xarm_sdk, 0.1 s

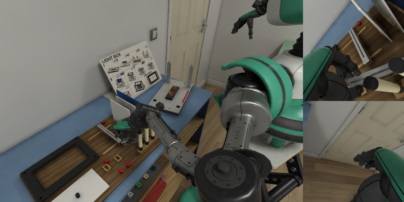R 446 -305 1252, 0 0 -100, 100 0 0, 96, tips 15 -12 123, 21 106 124, 4 106 125, -13 107 122, -28 104 102. L 263 500 987, -6 14 -99, -93 -36 0, 14, tips 15 -32 124, 24 -62 125, 6 -62 125, -10 -42 56, -22 -42 51. Base. Camera -211 638 1554, 70 -38 -60, -48 -88 -1
right.set_servo_cartesian([445.5, -305.3, 1251.8, -179.8, 0.0, 90.1])
right.set_gripper_position(850)
right.move_thumb(14.9, -11.9, 123.1)
right.move_index(21.1, 105.6, 124.2)
right.move_middle(3.9, 106.2, 125.3)
right.move_ring(-12.5, 106.7, 121.6)
right.move_little(-28.2, 104.4, 102.2)
left.set_servo_cartesian([263.5, 499.8, 987.0, 179.8, 8.7, -68.8])
left.set_gripper_position(126)
left.move_thumb(15.3, -32.4, 124.1)
left.move_index(24.0, -61.6, 125.3)
left.move_middle(6.3, -61.8, 124.9)
left.move_ring(-10.1, -42.4, 56.0)
left.move_little(-21.9, -41.8, 50.9)
base.move(0.0, 0.0, 0.0)

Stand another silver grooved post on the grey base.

right.set_servo_cartesian([445.5, -305.5, 1251.8, -179.8, 0.0, 90.1])
left.set_servo_cartesian([262.2, 503.9, 1005.2, 179.7, 15.9, -68.8])
left.set_gripper_position(0)
left.move_thumb(17.3, -56.9, 114.4)
left.move_index(21.9, -49.1, 120.7)
left.move_middle(5.2, -50.4, 120.2)
left.move_ring(-10.2, -42.6, 55.9)
left.move_little(-21.4, -41.9, 50.7)
base.move(0.1, -0.1, 0.0)
